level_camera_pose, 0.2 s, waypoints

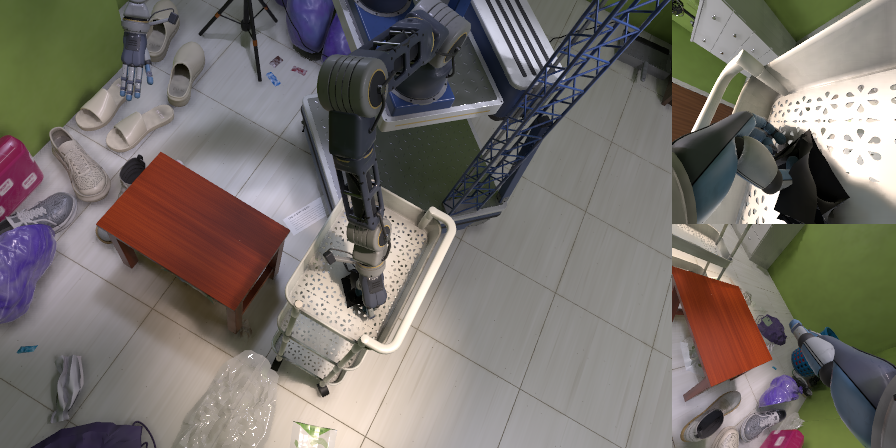R -307 1209 927, 1 99 -10, -8 -10 -99, 27, tips 47 87 62, 22 122 80, 4 131 84, -14 119 85. L 259 1227 365, -3 100 5, -37 -5 93, 13, tips 14 -21 91, 14 -57 92, 6 -37 61, -8 -34 54. Camera 1842, 14 90 41, 99 -16 0
R423802482501599490492490401027t500500500i500500500m500500500r500500500 L565807341497600505463495593013t500500500i500500500m500500500r500500500

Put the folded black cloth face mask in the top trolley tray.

R423802482501599489492490401026i500500499m500500501r499502497 L565800340498600505463494593014t500501500i500499500r500501501
